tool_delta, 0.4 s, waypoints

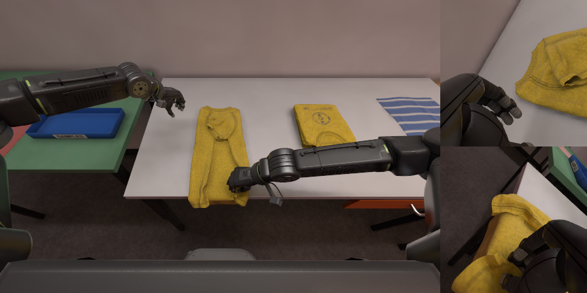R 59 547 211, 0 100 0, -98 0 18, 0, tips 14 35 102, 17 48 105, 3 48 104, -11 45 102, -24 46 92. L -159 440 473, 0 100 1, -57 0 -82, 30, tips 13 -18 105, 17 -60 106, 4 -61 105, -11 -61 102, -23 -63 92. Base. Head 0 54. Camera 1383, 0 81 58, 100 0 0

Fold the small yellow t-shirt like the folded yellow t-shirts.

R501501492500500500499t500511496i500491497m501495498r500498500l500499500 L500500500499500501500t500500500i500500500m500500500r500500500l500501500 B500500500
